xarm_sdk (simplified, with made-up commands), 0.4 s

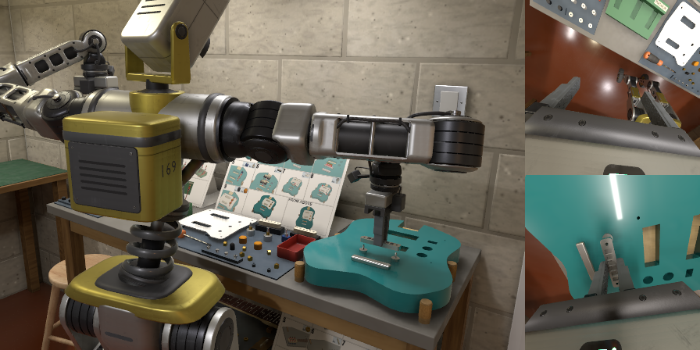R 317 -403 96, 0 0 -100, 97 -24 0, 17. L 305 370 322, 0 0 -100, 0 -100 0, 110. Base. Camera -687 -487 503, 90 34 -26, 36 -93 1
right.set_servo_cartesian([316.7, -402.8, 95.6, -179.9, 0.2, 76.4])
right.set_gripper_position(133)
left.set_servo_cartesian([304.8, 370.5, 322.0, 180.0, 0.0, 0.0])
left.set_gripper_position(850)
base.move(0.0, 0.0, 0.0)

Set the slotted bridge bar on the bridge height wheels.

right.set_servo_cartesian([316.8, -401.7, 84.7, -179.9, 0.2, 76.4])
right.set_gripper_position(3)
